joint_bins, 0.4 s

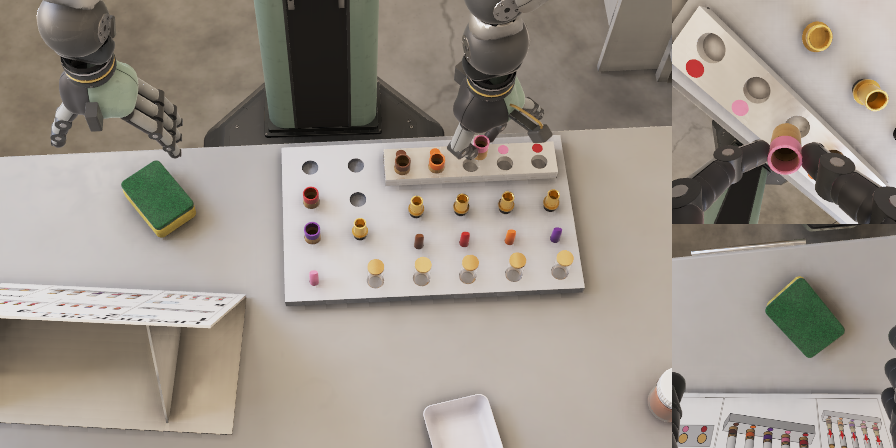R joints -34 142 36 124 -57 27 73, 450 -250 1076, 0 0 -100, 0 100 0, 126, tips 0 -75 145, 23 74 147, 0 74 147, -23 74 147. L joints 121 43 -125 126 -69 12 -62, 424 225 990, -3 3 -100, 65 -76 -5, 17, tips 0 19 145, 23 -85 141, 0 -16 146, -23 -88 141. Torso joints 764. Base. Camera 1197 31 2255, -46 0 -89, 3 100 -2

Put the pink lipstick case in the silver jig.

128 128 128 128 128 128 128 255 128 128 128 128 128 128 128 128 128 128 128 128 124 144 118 123 128 117 107 5 128 128 128 128 128 128 128 128 128 128 128 128 128 128 128 128
